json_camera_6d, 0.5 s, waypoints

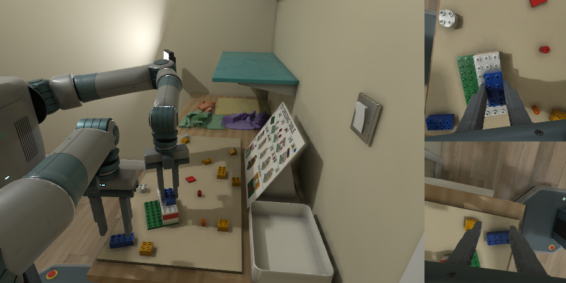R -240 219 654, -1 90 44, -100 -2 2, 52. L -139 171 844, -2 90 43, 95 -12 29, 30. Base. Camera 1384, 2 -90 -44
{"right": {"position": [-0.240, 0.219, 0.654], "rotation": [-0.030, 0.439, -0.898, -0.999, -0.024, 0.021], "gripper": 0.052}, "left": {"position": [-0.139, 0.171, 0.844], "rotation": [-0.310, -0.416, 0.855, 0.951, -0.121, 0.286], "gripper": 0.030}, "base": [0.000, 0.000, 0.000]}

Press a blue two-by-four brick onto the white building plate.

{"right": {"position": [-0.238, 0.220, 0.654], "rotation": [-0.029, 0.438, -0.899, -0.999, -0.026, 0.020], "gripper": 0.052}, "left": {"position": [-0.138, 0.171, 0.845], "rotation": [-0.310, -0.425, 0.850, 0.950, -0.117, 0.288], "gripper": 0.043}, "base": [0.000, 0.000, 0.000]}
